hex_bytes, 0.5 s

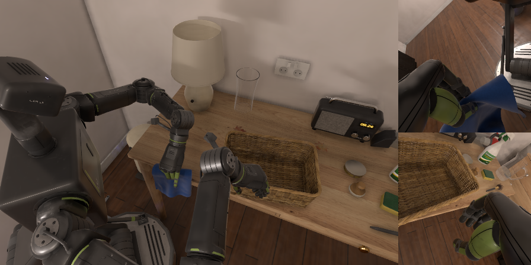R 125 642 363, 0 100 -1, 95 1 32, 30, tips 14 25 124, 21 69 125, 4 70 125, -13 70 122, -27 72 109. L -127 756 490, -1 100 0, 39 0 92, 1, tips 21 -29 123, 21 -47 125, 4 -43 124, -12 -47 121, -28 -88 110. Camera 863, -2 73 68, 100 3 0

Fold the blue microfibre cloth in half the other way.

7FF800800800800800B078008008008008008008008008008008008008008008007FB8F7AD3800800800FFF800800800800800800800800800800800800800800800
